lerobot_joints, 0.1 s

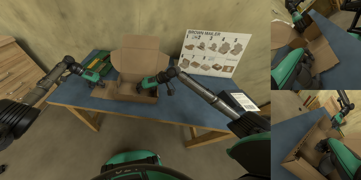R joints 35 46 -35 106 75 -66 -50, 481 -139 817, 18 0 -98, 18 98 4, 56, tips 9 15 123, 20 85 125, 4 86 125, -12 88 121, -27 88 109. L joints 64 24 -45 46 90 -90 -93, 571 171 798, -2 -8 -100, 23 97 -9, 28, tips 16 -17 107, 16 -77 107, 6 -43 74, -10 -40 66, -22 -39 60. Torso joints 232. Base. Head -9 43. Camera 136 -11 1277, 62 -11 -77, -15 -99 2
{"right_j1.pos": 34.8, "right_j2.pos": 46.0, "right_j3.pos": -35.0, "right_j4.pos": 105.8, "right_j5.pos": 74.5, "right_j6.pos": -65.8, "right_j7.pos": -49.8, "right_grip.pos": 58, "right_thumb_x.pos": 8.7, "right_thumb_y.pos": 14.7, "right_thumb_z.pos": 123.2, "right_index_x.pos": 20.3, "right_index_y.pos": 85.0, "right_index_z.pos": 125.2, "right_middle_x.pos": 3.8, "right_middle_y.pos": 86.3, "right_middle_z.pos": 125.1, "right_ring_x.pos": -12.1, "right_ring_y.pos": 87.7, "right_ring_z.pos": 121.4, "right_little_x.pos": -27.0, "right_little_y.pos": 88.2, "right_little_z.pos": 109.5, "left_j1.pos": 64.5, "left_j2.pos": 24.2, "left_j3.pos": -44.9, "left_j4.pos": 46.2, "left_j5.pos": 90.3, "left_j6.pos": -90.3, "left_j7.pos": -93.4, "left_grip.pos": 30, "left_thumb_x.pos": 16.1, "left_thumb_y.pos": -16.8, "left_thumb_z.pos": 106.6, "left_index_x.pos": 16.3, "left_index_y.pos": -76.9, "left_index_z.pos": 107.4, "left_middle_x.pos": 6.2, "left_middle_y.pos": -43.5, "left_middle_z.pos": 74.4, "left_ring_x.pos": -9.7, "left_ring_y.pos": -40.2, "left_ring_z.pos": 66.4, "left_little_x.pos": -21.6, "left_little_y.pos": -39.1, "left_little_z.pos": 59.9, "t1.pos": 231.5, "forward.pos": 0.0, "left.pos": 0.0, "turn_left.pos": 0.0, "pan.pos": -8.6, "tilt.pos": 43.0}

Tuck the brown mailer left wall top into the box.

{"right_j1.pos": 33.5, "right_j2.pos": 45.4, "right_j3.pos": -35.2, "right_j4.pos": 103.0, "right_j5.pos": 75.8, "right_j6.pos": -64.6, "right_j7.pos": -52.8, "right_grip.pos": 66, "right_thumb_x.pos": 15.0, "right_thumb_y.pos": 8.0, "right_thumb_z.pos": 124.7, "right_index_x.pos": 20.7, "right_index_y.pos": 85.9, "right_index_z.pos": 125.4, "right_middle_x.pos": 3.9, "right_middle_y.pos": 85.8, "right_middle_z.pos": 125.0, "right_ring_x.pos": -12.1, "right_ring_y.pos": 87.8, "right_ring_z.pos": 121.4, "right_little_x.pos": -27.2, "right_little_y.pos": 89.9, "right_little_z.pos": 109.5, "left_j1.pos": 64.4, "left_j2.pos": 23.3, "left_j3.pos": -45.1, "left_j4.pos": 46.4, "left_j5.pos": 89.9, "left_j6.pos": -89.7, "left_j7.pos": -92.6, "left_grip.pos": 29, "left_thumb_x.pos": 16.6, "left_thumb_y.pos": -17.2, "left_thumb_z.pos": 106.6, "left_index_x.pos": 16.3, "left_index_y.pos": -76.3, "left_index_z.pos": 107.5, "left_middle_x.pos": 6.2, "left_middle_y.pos": -43.5, "left_middle_z.pos": 74.5, "left_ring_x.pos": -9.7, "left_ring_y.pos": -40.2, "left_ring_z.pos": 66.5, "left_little_x.pos": -21.0, "left_little_y.pos": -38.6, "left_little_z.pos": 59.1, "t1.pos": 230.5, "forward.pos": 0.0, "left.pos": 0.0, "turn_left.pos": 0.0, "pan.pos": -8.5, "tilt.pos": 42.9}
